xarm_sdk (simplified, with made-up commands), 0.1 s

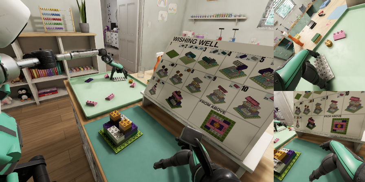R 463 -292 64, 0 70 -72, 100 0 0, 96, tips 15 -12 123, 21 106 124, 4 106 125, -13 107 122, -28 104 102. L 752 344 20, 3 2 -100, -89 46 -2, 96, tips 15 12 123, 23 -106 124, 6 -106 126, -10 -40 66, -21 -39 60. Camera 222 -382 393, 63 62 -48, 72 -70 4
right.set_servo_cartesian([462.6, -291.7, 63.5, -179.7, -44.2, 89.8])
right.set_gripper_position(850)
right.move_thumb(15.0, -12.0, 123.1)
right.move_index(21.1, 105.7, 124.2)
right.move_middle(4.0, 106.2, 125.3)
right.move_ring(-12.5, 106.7, 121.6)
right.move_little(-28.1, 104.4, 102.2)
left.set_servo_cartesian([751.7, 344.2, 20.1, -178.9, 2.0, -117.3])
left.set_gripper_position(850)
left.move_thumb(15.4, 12.3, 122.9)
left.move_index(23.4, -106.3, 124.1)
left.move_middle(5.9, -106.2, 125.6)
left.move_ring(-9.8, -40.4, 66.0)
left.move_little(-21.1, -39.2, 59.6)

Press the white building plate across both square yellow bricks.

right.set_servo_cartesian([462.6, -291.6, 63.5, -179.7, -44.2, 89.8])
left.set_servo_cartesian([752.0, 344.2, 17.6, -178.9, 2.0, -117.3])
left.move_thumb(15.3, 11.8, 123.1)
left.move_index(23.5, -106.0, 123.9)
left.move_middle(5.9, -106.2, 125.5)
left.move_ring(-9.8, -40.4, 66.3)
left.move_little(-20.8, -38.5, 59.7)
